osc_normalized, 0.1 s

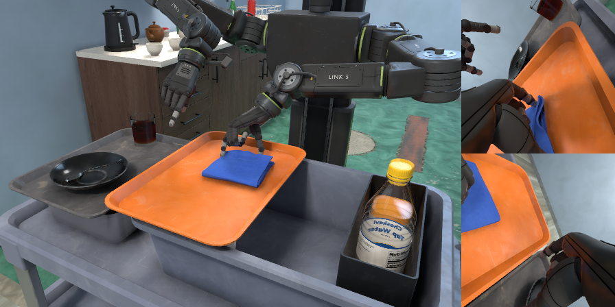R 549 -169 1005, 11 -29 -95, 94 35 0, 60, tips 12 -10 103, 12 89 104, 5 36 62, -8 33 56, -18 33 50. L 500 -30 916, 31 7 -95, -40 92 -6, 53, tips 13 7 103, 13 -81 105, 5 -37 62, -8 -34 56, -18 -32 50. Camera 1193 320 1291, -79 -43 -43, -48 88 0

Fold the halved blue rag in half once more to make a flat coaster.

[0.000, 0.000, 0.000, 0.000, 0.000, 0.000, -0.49, 0.000, 0.000, 0.000, 0.000, 0.000, 0.000, 0.000, 0.000, 0.000, 0.000, 0.000, 0.000, 0.000, 0.000, 0.000, 0.000, 0.000, 0.037, 0.000, 0.000, 0.000, -0.24, 0.000, 0.000, 0.000, 0.000, 0.000, 0.000, 0.000, 0.000, 0.000, 0.000, 0.000, 0.000, 0.000, 0.000, 0.000]
